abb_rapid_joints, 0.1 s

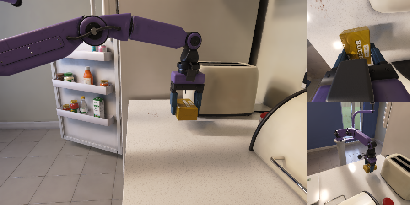R joints 13 -25 67 33 0 80 -79, 666 83 64, 0 0 -100, 100 1 0, 66. Camera 500 -511 300, 10 94 -33, 99 -10 3
MoveAbsJ [12.8,-24.6,67.1,32.6,0.1,80.5,-79.0], vmax, fine, tool0;
g_MoveTo 66.3;

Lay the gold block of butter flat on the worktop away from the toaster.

MoveAbsJ [13.0,-24.5,66.9,32.6,0.0,80.6,-79.3], vmax, fine, tool0;
g_MoveTo 57.0;
